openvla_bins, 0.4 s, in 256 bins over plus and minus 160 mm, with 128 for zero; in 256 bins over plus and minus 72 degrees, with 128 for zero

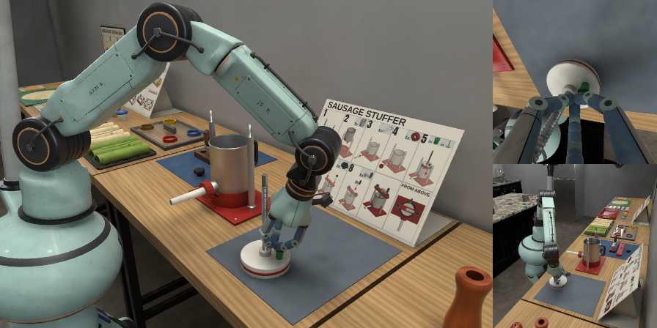R 61 173 854, -29 79 55, -6 55 -83, 0, tips 0 -8 144, 6 3 144, -6 3 144. Base. Camera 566, -3 -92 -40

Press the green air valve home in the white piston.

128 132 129 128 128 128 0 128 121 132 137 133 134 119 133 134 128 128 128
